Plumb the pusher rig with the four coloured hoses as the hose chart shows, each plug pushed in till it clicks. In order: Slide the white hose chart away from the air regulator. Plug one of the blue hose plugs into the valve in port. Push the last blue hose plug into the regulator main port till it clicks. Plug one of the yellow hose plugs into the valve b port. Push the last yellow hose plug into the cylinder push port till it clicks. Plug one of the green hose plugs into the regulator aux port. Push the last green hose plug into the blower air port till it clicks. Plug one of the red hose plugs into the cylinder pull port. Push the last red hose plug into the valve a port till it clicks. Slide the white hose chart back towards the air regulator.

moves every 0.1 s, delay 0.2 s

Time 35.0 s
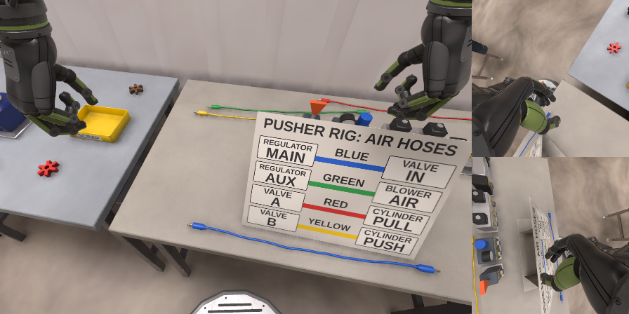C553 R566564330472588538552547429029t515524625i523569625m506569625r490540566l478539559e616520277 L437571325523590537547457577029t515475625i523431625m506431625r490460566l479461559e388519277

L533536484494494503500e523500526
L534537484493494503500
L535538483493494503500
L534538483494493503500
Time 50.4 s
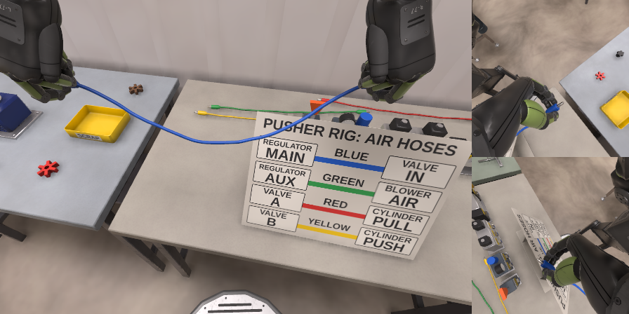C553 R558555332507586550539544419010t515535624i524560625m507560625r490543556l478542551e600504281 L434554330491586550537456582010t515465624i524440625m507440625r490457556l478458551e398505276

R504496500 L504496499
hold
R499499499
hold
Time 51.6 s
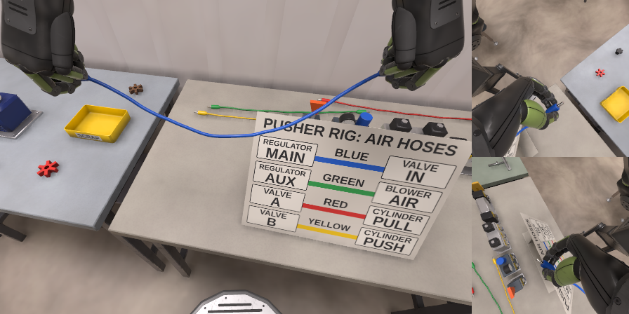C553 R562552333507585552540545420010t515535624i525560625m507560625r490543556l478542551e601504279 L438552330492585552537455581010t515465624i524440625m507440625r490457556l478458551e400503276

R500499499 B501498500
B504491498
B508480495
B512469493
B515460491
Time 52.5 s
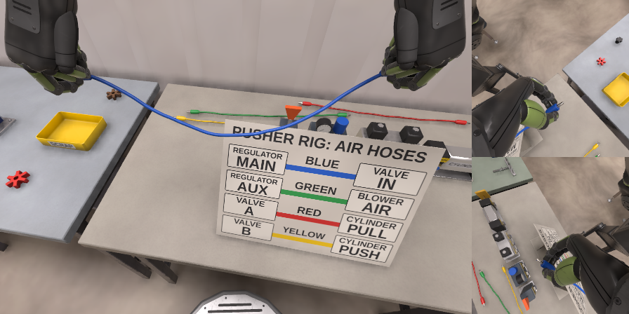C553 R563552333506585552540545420010t515535624i525560625m507560625r490543556l478542551e605504280 L439552330492585552537455581010t515465624i524440625m507440625r490457556l478458551e405502278

B522443487
B520445487
B519449488
Rm500490495 B517455490
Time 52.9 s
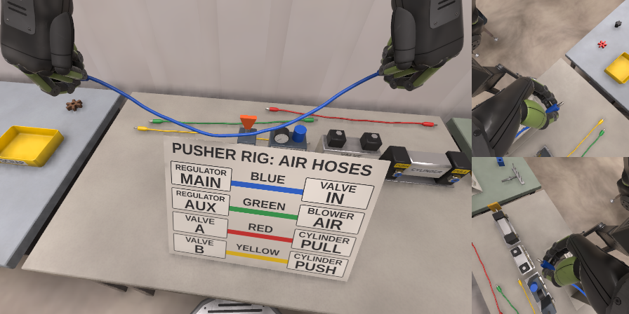C553 R562552333507585552540545420010t516535624i525560625m505559625r490543556l478542551e601504279 L438552330492585551537455581010t515465624i524440625m507440625r490457556l478458551e400503275

B514463492
B511472494
B507482496
hold
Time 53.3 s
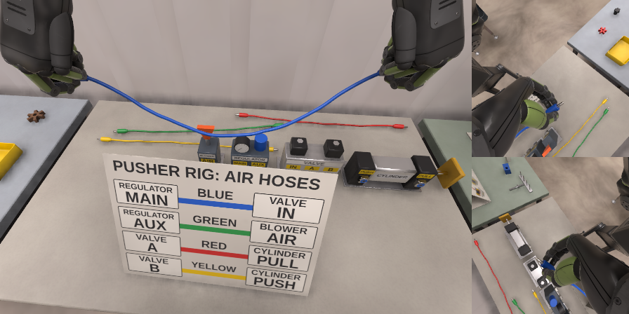C553 R561552333506585552540545420010t516535624i525560625m506560625r490543556l478542551e599504279 L437551330491585551537455581010t515465624i524440625m507440625r490457556l478458551e398503275

hold
hold
hold
hold
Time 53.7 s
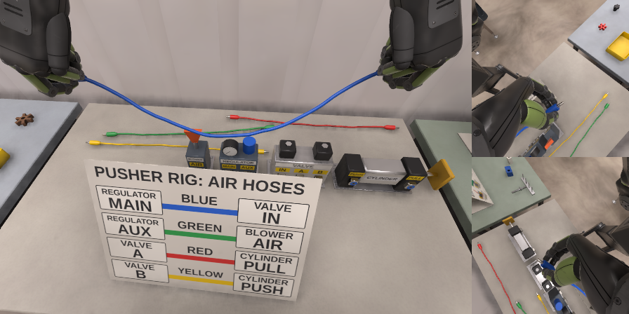C553 R561552333507585552540545421010t516535624i525560625m506560625r490543556l478542551e601504279 L437552330492585552537455581010t515465624i524440625m507440625r490457556l478458551e399503275

hold
hold
hold
hold
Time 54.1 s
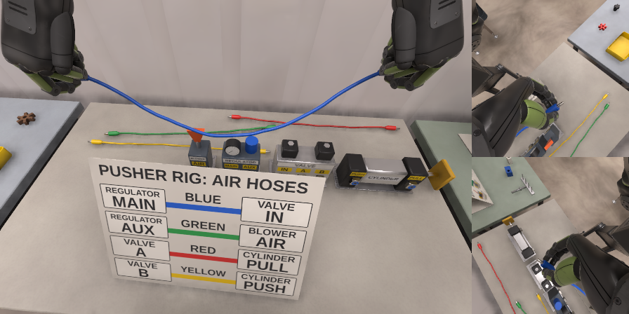C553 R562552333506585552540545420010t516535624i525560625m506560625r490543556l478542551e601504279 L438552330492585551537455581010t515465624i524440625m507440625r490457556l478458551e400503276

hold
hold
hold
R498502500500499500500 L498501501t501479492i499508497
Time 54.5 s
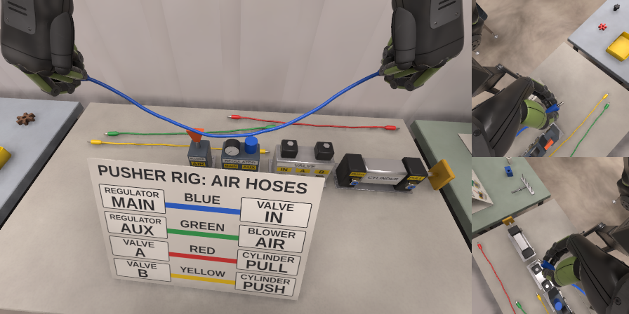C553 R562552333507585552540545420010t516535624i525560625m506560625r490543556l478542551e601504280 L438552330492585552537455581010t515465624i524440625m507440625r490457556l478458551e400503276

R494505500500498501500t502526489i497487495m500487494 L495502502500501500500t502474489i499510496m499514492
R490510500500495501500t503527488 L492505504500502500500t502473489i499511496m498515492
R486515501499493502500t503528488i497486495 L489509506500502500500
R482522503499491503500 L485513509500503500500t502473488
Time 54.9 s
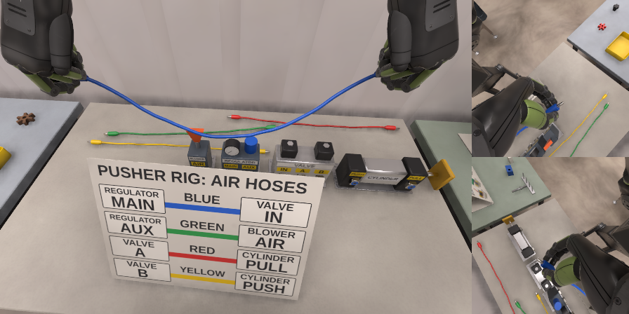C553 R560554333505585552542545421010t516535624i524560625m506560625r490543556l478542551e600505281 L436553331492585552538455581010t515465624i524440625m507440625r490457556l478458551e399504276

R478528504499488503500 L483516512501505500500
R475535504498486504500 L481519515501506500500
R474540504497485504500 L479521517500506500500
R474542503497484504500e490515519 L480523517500506500500
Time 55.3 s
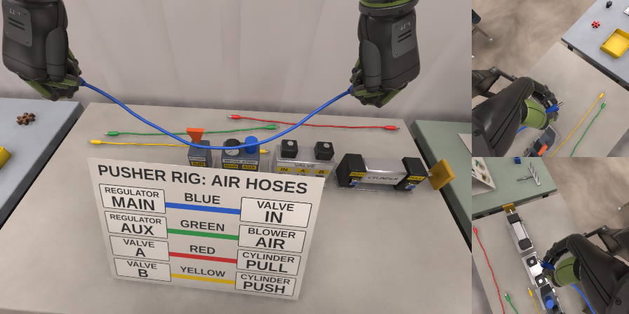C553 R551565335493586550552546428010t516535624i524560625m507560625r490543556l478542551e598509287 L430559336495585552543454578009t515465624i525440625m504440624r490457556l478458551e395509277

R475542502497483504500e489515518 L484523515500507500500
R479542499496483504500e491518518 L489521511500507500500
R483541496495483503500 L494520508501506500500
R487541493495483502500 L501519504501506500500
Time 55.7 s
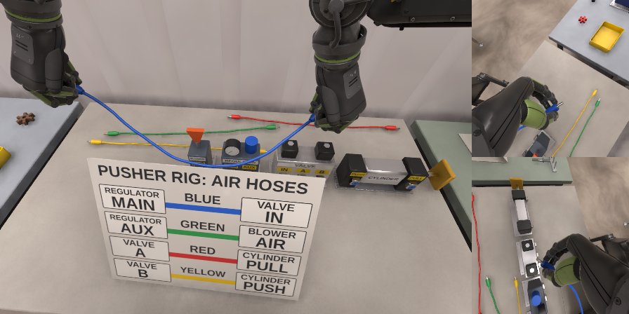C553 R539585336477588542566545440010t516535624i524560625m507560625r490543556l478542551e594516295 L422570344501585552550455574009t515465624i525440625m504440624r490457556l478458551e392515278

R491540490494483501500 L507518500500506500500
R495540487494483499500 L514517496500505500500
R497540484494483498500 L519517493500505500500
R499542482495483497500e490518511 L522517492500505500500e507500508
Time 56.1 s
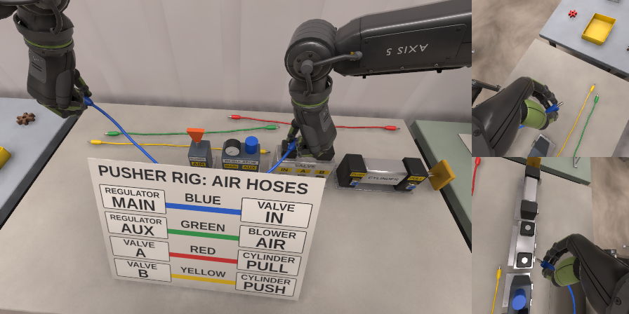C553 R533604333466591526579542456010t516535624i524560625m507560625r490543556l478542551e591526302 L423579346506585552557455569009t515465624i525440625m504440624r490457556l478458551e392518280

R499542483496483497500 L523516491500506500500
R499539485497484497500 L521515491500505500500
R499536487498486497500 L519514492500504500500
R500530489499489497500 L516512493500504500500i497512496m501514493
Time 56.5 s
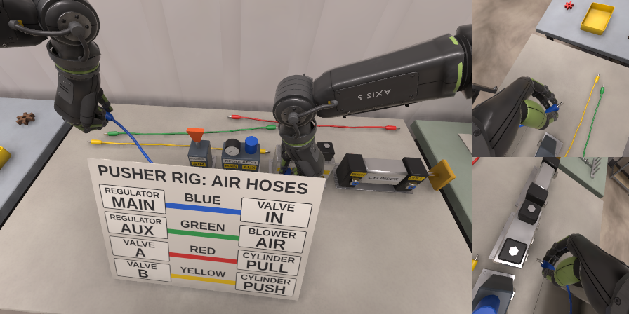C553 R532623325466593510590536475010t516535624i524560625m506559625r490543556l478542551e587534307 L432587343509585551562455564009t515465624i525440625m504440624r490457556l478458551e394519284

R500524491500492497500 L513509494500504499500
R500517493500494498500t501528488 L510506495
R500510495500496499500 L506503496500501500500
R500504497 L504501498
